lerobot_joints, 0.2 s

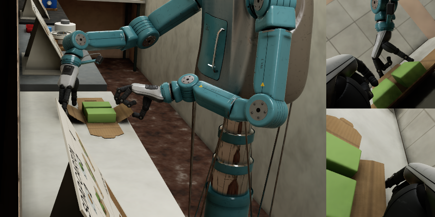R joints 54 8 -42 54 60 -63 -45, 576 -54 22, 0 0 -100, 42 91 0, 72, tips 15 -12 123, 16 105 124, 6 44 74. L joints 8 23 -58 114 -47 -49 71, 407 20 35, 54 -22 -81, -80 17 -58, 33, tips 16 -14 110, 15 -80 110, 6 -43 75. Torso joints 369. Camera 749 1558 549, -28 -91 -30, -96 27 8
{"right_j1.pos": 53.7, "right_j2.pos": 8.4, "right_j3.pos": -42.3, "right_j4.pos": 53.5, "right_j5.pos": 60.4, "right_j6.pos": -62.8, "right_j7.pos": -44.6, "right_grip.pos": 75, "right_thumb_x.pos": 15.3, "right_thumb_y.pos": -12.2, "right_thumb_z.pos": 123.0, "right_index_x.pos": 15.7, "right_index_y.pos": 105.4, "right_index_z.pos": 123.8, "right_middle_x.pos": 6.2, "right_middle_y.pos": 43.7, "right_middle_z.pos": 73.9, "left_j1.pos": 7.6, "left_j2.pos": 23.0, "left_j3.pos": -57.7, "left_j4.pos": 113.7, "left_j5.pos": -46.8, "left_j6.pos": -49.0, "left_j7.pos": 71.5, "left_grip.pos": 34, "left_thumb_x.pos": 15.7, "left_thumb_y.pos": -13.7, "left_thumb_z.pos": 109.5, "left_index_x.pos": 15.2, "left_index_y.pos": -80.3, "left_index_z.pos": 110.5, "left_middle_x.pos": 5.9, "left_middle_y.pos": -43.4, "left_middle_z.pos": 74.6, "t1.pos": 369.5}

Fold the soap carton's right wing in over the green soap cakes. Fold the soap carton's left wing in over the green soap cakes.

{"right_j1.pos": 52.6, "right_j2.pos": 10.2, "right_j3.pos": -42.5, "right_j4.pos": 59.1, "right_j5.pos": 59.7, "right_j6.pos": -64.7, "right_j7.pos": -41.5, "right_grip.pos": 75, "right_thumb_x.pos": 15.6, "right_thumb_y.pos": -12.7, "right_thumb_z.pos": 122.9, "right_index_x.pos": 15.2, "right_index_y.pos": 105.5, "right_index_z.pos": 123.8, "right_middle_x.pos": 6.1, "right_middle_y.pos": 43.9, "right_middle_z.pos": 74.5, "left_j1.pos": 8.4, "left_j2.pos": 20.9, "left_j3.pos": -56.9, "left_j4.pos": 114.2, "left_j5.pos": -45.5, "left_j6.pos": -52.9, "left_j7.pos": 69.1, "left_grip.pos": 35, "left_thumb_x.pos": 15.0, "left_thumb_y.pos": -13.6, "left_thumb_z.pos": 109.5, "left_index_x.pos": 14.8, "left_index_y.pos": -80.4, "left_index_z.pos": 110.5, "left_middle_x.pos": 5.9, "left_middle_y.pos": -43.4, "left_middle_z.pos": 75.0, "t1.pos": 369.5}
